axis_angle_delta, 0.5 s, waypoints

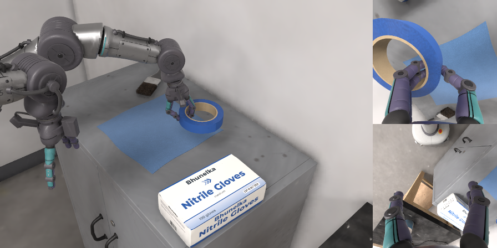R 275 28 218, 0 0 -100, 0 100 0, 83, tips 0 -50 96, 8 49 97, -8 49 97. L 455 310 123, 17 5 -98, -95 -26 -18, 11, tips 0 11 95, 8 -13 97, -8 -11 97. Camera 533 -398 662, -8 78 -62, 99 10 1

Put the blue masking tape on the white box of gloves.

right position: 0.0 0.0 0.0
left position: 2.8 -12.7 -0.6; rotation: -0.01 0.00 -1.00 15.6; gripper: 0.0; thumb: 0.0 -2.2 -1.3; index: 0.0 2.0 -0.9; middle: 0.0 2.0 -1.0
